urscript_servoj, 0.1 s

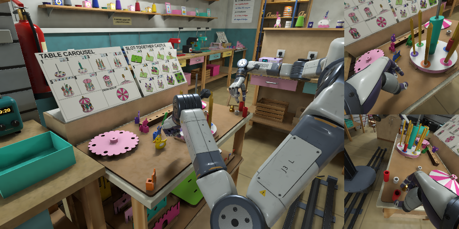R joints 58 58 -54 61 113 -98 -66, 504 -410 74, -36 10 -93, 27 96 0, 26, tips 15 18 124, 15 75 126, 6 43 74, -10 40 66, -22 39 59. L joints 20 43 -18 120 54 -75 34, 504 188 88, -6 -37 -93, -98 18 0, 11, tips 15 -28 125, 15 -65 126, 6 -43 74, -10 -40 66, -22 -39 59. Torso joints 655. Base. Camera 106 754 471, 57 -72 -39, -78 -62 0
servoj([1.0104, 1.0106, -0.9433, 1.0655, 1.9777, -1.7046, -1.1582]) # right
rq_move(186) # right
set_thumb([0.015, 0.018, 0.124]) # right
set_index([0.015, 0.075, 0.126]) # right
set_middle([0.006, 0.043, 0.074]) # right
set_ring([-0.010, 0.040, 0.066]) # right
set_little([-0.022, 0.039, 0.059]) # right
servoj([0.3560, 0.7537, -0.3091, 2.0955, 0.9354, -1.3111, 0.5899]) # left
rq_move(226) # left
set_thumb([0.015, -0.028, 0.125]) # left
set_index([0.015, -0.065, 0.126]) # left
set_middle([0.006, -0.043, 0.074]) # left
set_ring([-0.010, -0.040, 0.066]) # left
set_little([-0.022, -0.039, 0.059]) # left
set_torso([0.655])
set_base([0.000, 0.000, 0.0000])

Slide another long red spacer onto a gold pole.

servoj([0.9696, 1.0177, -0.9402, 1.0845, 1.9800, -1.6718, -1.1719]) # right
set_index([0.015, 0.076, 0.125]) # right
set_middle([0.006, 0.044, 0.074]) # right
set_little([-0.021, 0.039, 0.059]) # right
servoj([0.3551, 0.7542, -0.3085, 2.0953, 0.9357, -1.3105, 0.5894]) # left
rq_move(227) # left
set_middle([0.006, -0.043, 0.075]) # left
set_little([-0.021, -0.039, 0.059]) # left
set_base([0.000, 0.000, 0.0002])
